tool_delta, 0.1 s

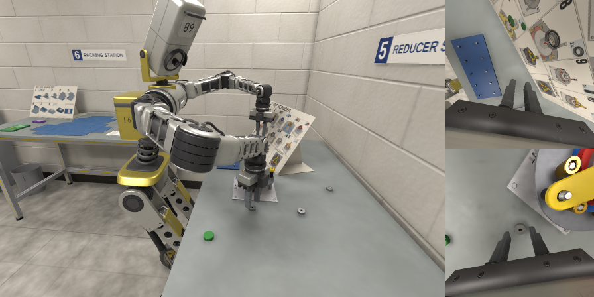R 105 447 616, 0 100 0, 70 0 71, 39. L 190 337 1014, 0 100 0, 88 0 -48, 18. Base. Camera 485, 0 38 93, 100 -1 0

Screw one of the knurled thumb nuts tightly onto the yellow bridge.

R500501503 L500500500 B500500500
